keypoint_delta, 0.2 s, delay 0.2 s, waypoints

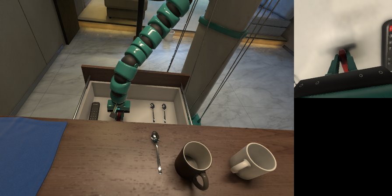R -70 689 477, -1 100 0, -100 -1 -5, 22. Camera 704, 9 73 68, 99 -12 0

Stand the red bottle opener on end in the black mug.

R499494501479500498524500500
